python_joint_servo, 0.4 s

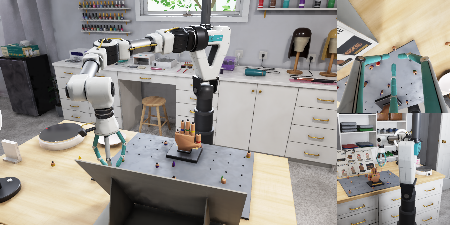R joints 72 84 -82 63 -87 81 -7, 434 -678 83, 0 2 -100, -97 25 1, 29, tips 0 -21 199, 18 10 199, -18 10 199. Torso joints 444. Base. Camera 1187 -799 611, -83 39 -40, 42 91 -1
arm.servo_j([1.259, 1.462, -1.423, 1.102, -1.517, 1.409, -0.114])
arm.gripper.move(0.029)
arm.move_thumb(0.000, -0.021, 0.199)
arm.move_index(0.018, 0.010, 0.199)
arm.move_middle(-0.018, 0.010, 0.199)
torso.move(0.444)
base.move(0.000, 0.000, 0.000)

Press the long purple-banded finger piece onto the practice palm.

arm.servo_j([1.265, 1.423, -1.490, 1.006, -1.494, 1.352, -0.173])
arm.move_middle(-0.017, 0.010, 0.199)
